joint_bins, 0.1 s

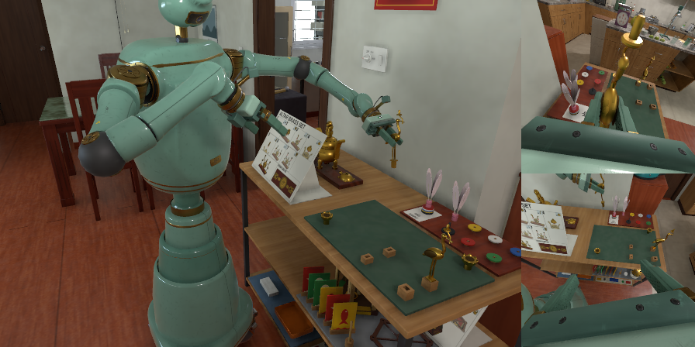R joints 68 54 -49 135 -125 82 -22, 409 -105 416, 38 61 -69, 92 -35 20, 110. L joints 87 60 -107 74 -10 17 -92, 651 371 275, 78 -45 -43, -50 -87 1, 22. Torso joints 395. Base. Camera 882 -937 720, -47 78 -41, 86 51 -1

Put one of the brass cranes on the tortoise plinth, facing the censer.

128 128 128 128 127 128 129 255 128 128 128 128 128 128 128 0 128 125 131 132
